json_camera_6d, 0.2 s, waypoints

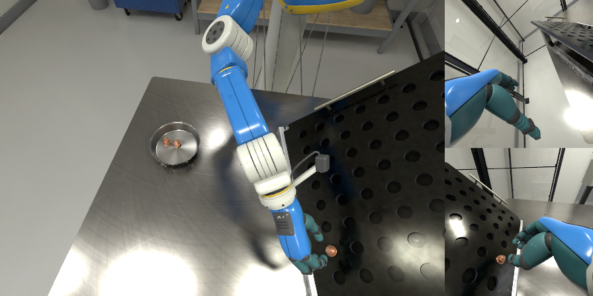R 187 195 471, 66 47 59, -20 86 -46, 23, tips 15 28 124, 24 65 125, 7 66 125. L 671 -247 452, 1 51 86, -26 -83 49, 96, tips 15 12 123, 21 -106 124, 4 -106 125. Base. Camera 640, -1 -51 -86
{"right": {"position": [0.187, 0.195, 0.471], "rotation": [0.725, -0.191, -0.662, -0.196, 0.864, -0.464], "gripper": 0.023, "thumb": [0.015, 0.028, 0.124], "index": [0.024, 0.065, 0.125], "middle": [0.007, 0.066, 0.125]}, "left": {"position": [0.671, -0.247, 0.452], "rotation": [-0.965, 0.232, -0.126, -0.263, -0.828, 0.495], "gripper": 0.096, "thumb": [0.015, 0.012, 0.123], "index": [0.021, -0.106, 0.124], "middle": [0.004, -0.106, 0.125]}, "base": [0.000, 0.000, 0.000]}

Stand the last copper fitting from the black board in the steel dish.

{"right": {"position": [0.187, 0.196, 0.471], "rotation": [0.725, -0.191, -0.662, -0.196, 0.864, -0.464], "gripper": 0.023, "thumb": [0.015, 0.027, 0.124], "index": [0.024, 0.066, 0.125], "middle": [0.007, 0.067, 0.125]}, "left": {"position": [0.671, -0.246, 0.452], "rotation": [-0.965, 0.232, -0.125, -0.263, -0.828, 0.495], "gripper": 0.096, "thumb": [0.015, 0.012, 0.123], "index": [0.021, -0.106, 0.124], "middle": [0.004, -0.106, 0.125]}, "base": [0.000, 0.000, 0.000]}
